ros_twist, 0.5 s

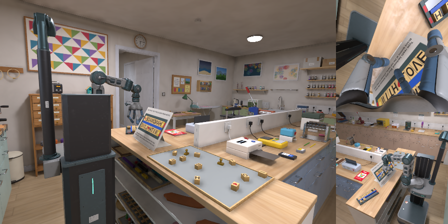R 143 -418 163, 0 1 -100, -32 -95 0, 24, tips 0 -22 156, 114 0 146, 0 21 156, -113 0 147. Base. Camera -1073 188 417, 79 -60 -13, -61 -79 3

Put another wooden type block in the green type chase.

twist: {linear: {x: 0.000, y: 0.001, z: 0.000}, angular: {x: 0.00, y: 0.00, z: 0.00}}
gripper: {position: 0.023}
thumb: {thumb_x: 0.000, thumb_y: 0.000, thumb_z: 0.000}
index: {index_x: 0.000, index_y: 0.000, index_z: 0.000}
middle: {middle_x: 0.000, middle_y: 0.000, middle_z: 0.000}
ring: {ring_x: 0.000, ring_y: 0.000, ring_z: 0.000}
cmd_vel: {linear: {x: -0.251, y: 0.000}, angular: {z: 0.000}}
